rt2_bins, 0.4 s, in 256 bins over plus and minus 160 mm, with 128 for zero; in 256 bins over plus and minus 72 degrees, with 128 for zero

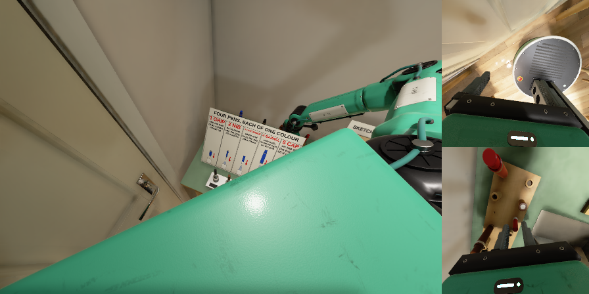R 413 -551 861, 0 0 -100, -93 37 0, 27. L 131 289 706, 0 0 -100, 0 -100 0, 110. Base. Head -26 60. Camera 112 -31 1674, 45 -22 -87, -43 -90 0

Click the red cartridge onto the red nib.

0 128 127 118 128 128 128 192 128 128 128 128 128 128 0 128 128 128 128 128
